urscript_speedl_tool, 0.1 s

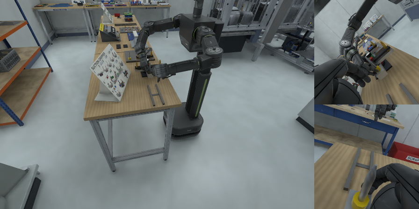R -50 614 1084, 41 91 0, -1 0 -100, 40, tips 13 13 105, 20 65 106, 5 65 106, -9 34 55, -18 33 50. L 11 525 848, -8 94 33, 23 34 -91, 52, tips 13 -7 105, 20 -71 106, 6 -72 105, -9 -34 55, -18 -33 50. Base. Camera 1595, 1 67 74, 100 -2 0

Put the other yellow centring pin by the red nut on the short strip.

speedl(in_tool([0.000, -0.004, -0.144, 0.00, 0.00, 0.00]), a=5) # right
rq_move(130) # right
set_thumb([0.000, 0.000, 0.000]) # right
set_index([0.000, 0.000, 0.000]) # right
set_middle([0.000, 0.000, 0.000]) # right
set_ring([0.000, 0.000, 0.000]) # right
set_little([0.000, 0.000, 0.000]) # right
speedl(in_tool([0.000, 0.000, 0.000, 0.00, 0.00, 0.00]), a=5) # left
rq_move(90) # left
set_thumb([0.000, 0.000, 0.000]) # left
set_index([0.000, 0.000, 0.000]) # left
set_middle([0.000, 0.000, 0.000]) # left
set_ring([0.000, 0.000, 0.000]) # left
set_little([0.000, 0.000, 0.000]) # left
set_base([0.000, 0.000, 0.00])
